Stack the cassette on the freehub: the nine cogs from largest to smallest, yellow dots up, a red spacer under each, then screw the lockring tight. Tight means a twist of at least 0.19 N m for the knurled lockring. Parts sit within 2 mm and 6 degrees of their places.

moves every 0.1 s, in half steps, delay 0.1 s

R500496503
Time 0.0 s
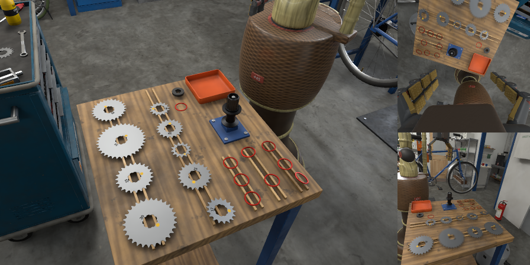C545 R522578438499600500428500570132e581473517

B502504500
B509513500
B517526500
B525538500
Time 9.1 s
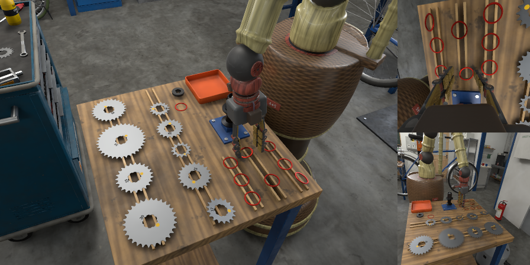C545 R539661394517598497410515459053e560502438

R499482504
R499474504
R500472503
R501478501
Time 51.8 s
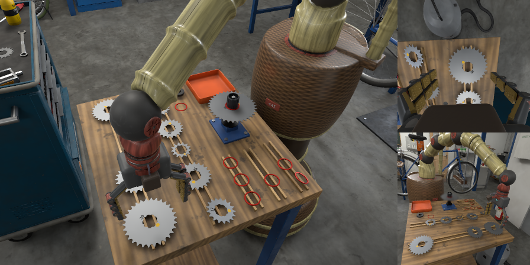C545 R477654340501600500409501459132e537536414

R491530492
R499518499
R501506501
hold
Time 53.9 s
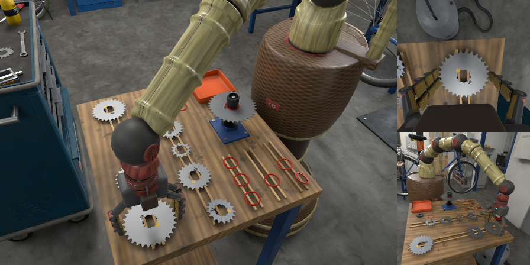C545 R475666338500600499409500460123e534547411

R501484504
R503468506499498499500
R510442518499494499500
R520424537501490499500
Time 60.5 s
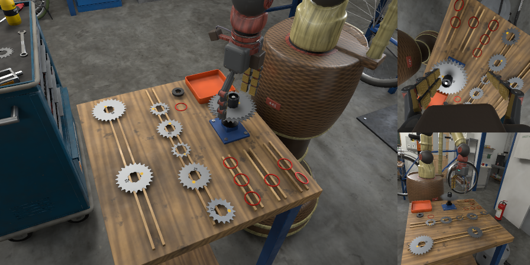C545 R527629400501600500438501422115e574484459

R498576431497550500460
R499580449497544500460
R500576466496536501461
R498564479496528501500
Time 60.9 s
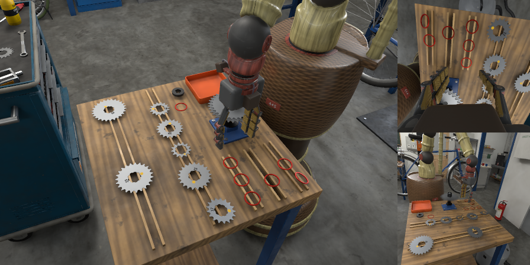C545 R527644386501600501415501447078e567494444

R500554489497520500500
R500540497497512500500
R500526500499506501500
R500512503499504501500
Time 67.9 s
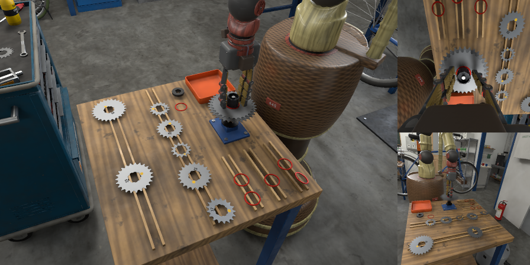C545 R528639420500600499409500459049e573485464

R496460504500500500540
R487434504500500500540
R465432507500500500540
R428454514500500500540
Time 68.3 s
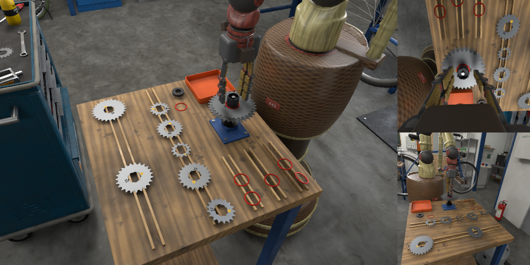C545 R527632420501600499409500459058e576483468

R400482519500500500540
R387502521500500500540
R389512522501500501537
R390518524501500501500
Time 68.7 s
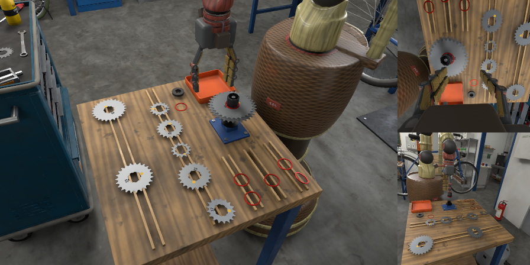C545 R509626423501600499409501459092e569484468

R391522522
R394524522
R394528522
R394530522
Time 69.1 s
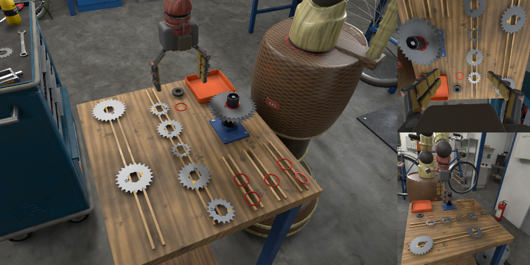C545 R487631427502600499409501459120e554490465

R396534521
R396536521
R397540520
R397540520
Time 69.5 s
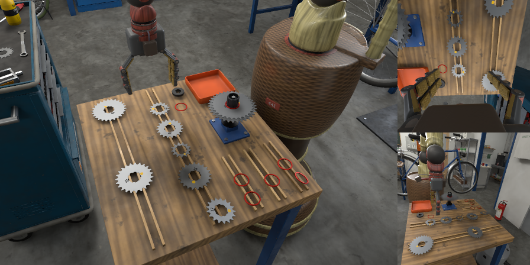C545 R465638431502600499409502459120e538500464

R401544518
R404548518
R414550516
R425550514
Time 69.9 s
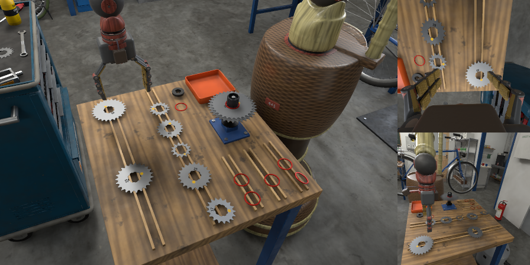C545 R445647435502600499409502459120e523513463

R439546511
R458542509
R475532503
R490522502
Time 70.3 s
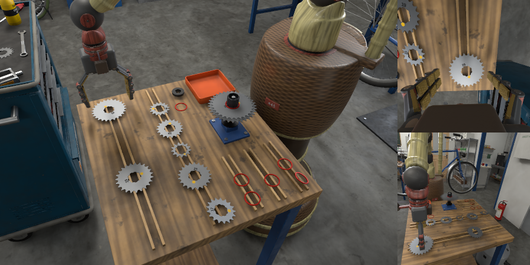C545 R431657437502600499409502459120e513526463

R500512500
hold
hold
hold
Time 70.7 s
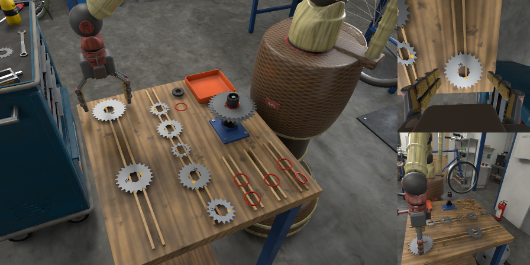C545 R430660437501600499409501459120e511529463

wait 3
R504496499
hold
R504496499
hold
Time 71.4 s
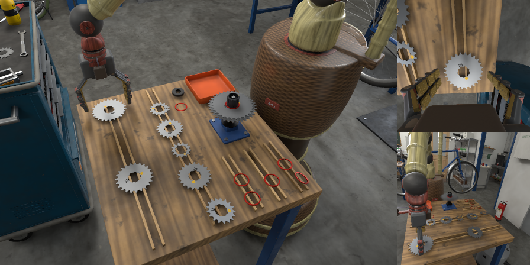C545 R430660437501600499409500459120e511529463

hold
R504504499
R506512497
R506516497
R503512500500500500481
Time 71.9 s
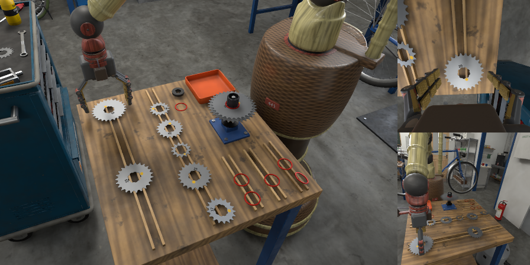C545 R430662437501600499409501459120e511529463

R503508500
R503504500
hold
hold
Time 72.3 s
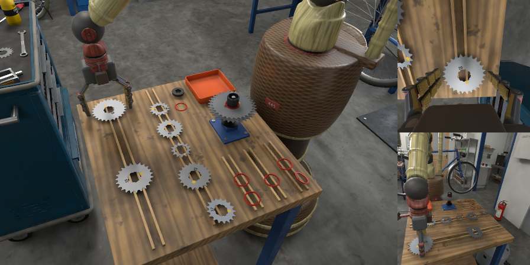C545 R430665436501600499409501459116e510531462

hold
hold
R501496501499500501493
R501496501499500501504
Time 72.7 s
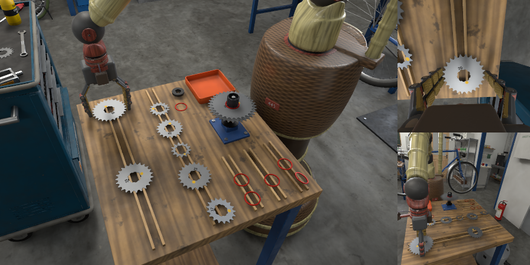C545 R430665436501600499409501459108e510531462

R503496500500500500500
hold
hold
R503482500
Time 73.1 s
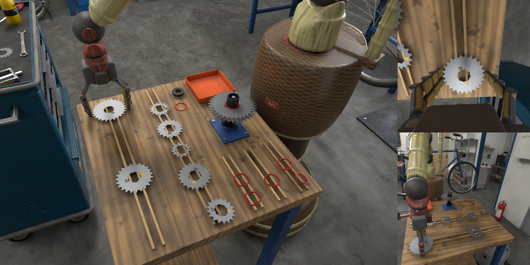C545 R430665436501600499409500459108e510531462

R506466500500502500500
R520440497500510500500
R542426494500520500500
R569420489500534500500
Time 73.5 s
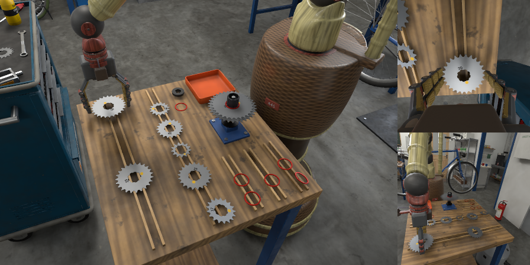C545 R431659436501600499408500462108e512527463

R590426485500544500500
R603438483501554499500
R606446480500560497500
R610456479500566497500
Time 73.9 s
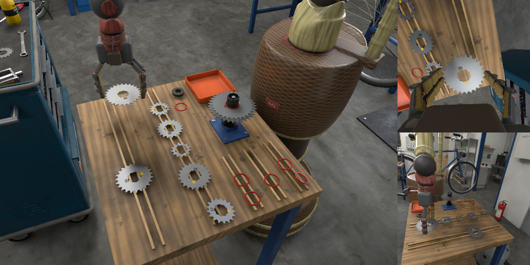C545 R447645433499600499401499490108e526510463

R612460480500568497500
R613464482500570497500
R613464482500572497500
R616468482500574497500
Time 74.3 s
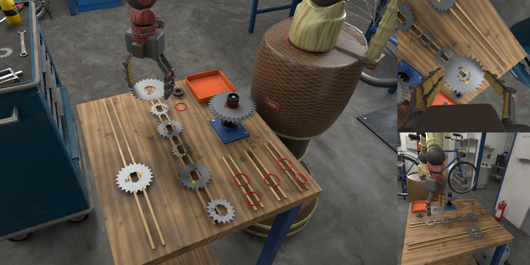C545 R469637429498600499407499537108e542498464

R617470480500574497500
R619474479499572496500
R616478479499570496500
R614482480500564497500
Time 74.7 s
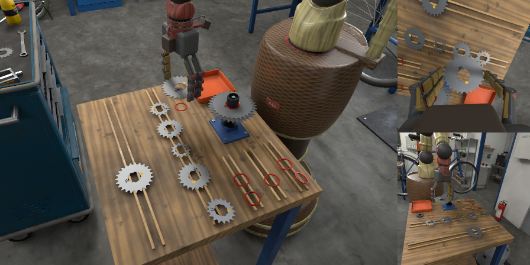C545 R492632425498600499438499578108e558489465

R613486482500558497500
R606492483500550497500
R595498486500540497500
R575504489500528497500
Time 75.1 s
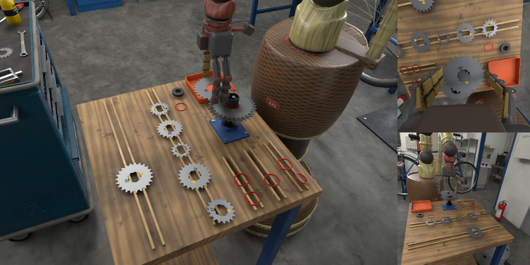C545 R515629421498600500475500597108e572484468

R555510492499520496500
R534512497497514497500
R518512498499508499500
R507506501
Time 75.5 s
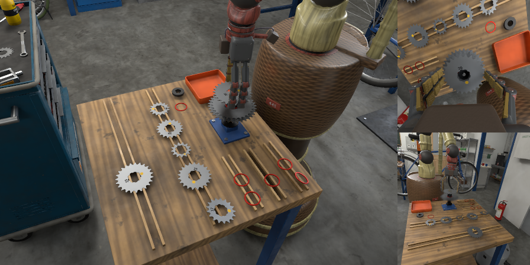C545 R527631419499600500491500600108e577483468

hold
hold
hold
hold
hold
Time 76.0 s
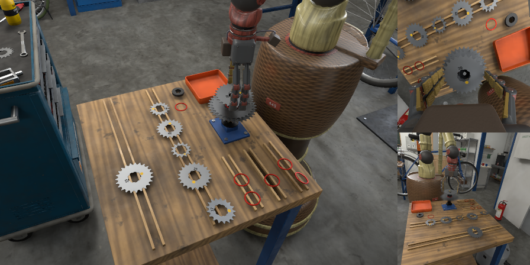C545 R527633419499600500492500600108e576483467

R499498504
R497498506
hold
hold
hold
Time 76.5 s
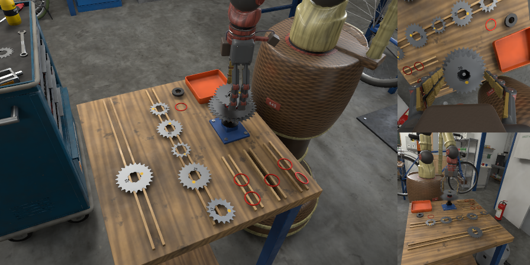C545 R527633419499600500492500600108e576483467

hold
R501500504
R501504504
R501508504
R501508501
R501508501
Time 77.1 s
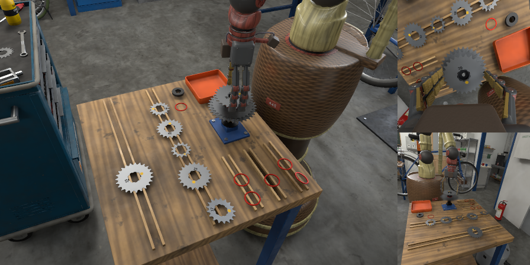C545 R527634419499600500492500600108e576484467

R500508503
R500508503
R500506503
R500506503
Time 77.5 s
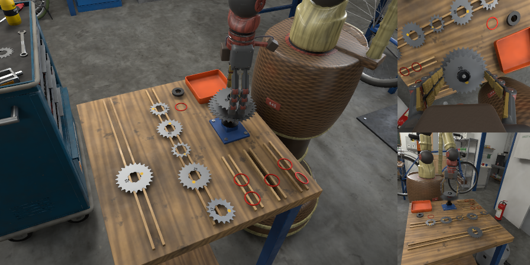C545 R527637419499600500492500600108e574485466

R500508503
R500510503
R501508501
R501506501
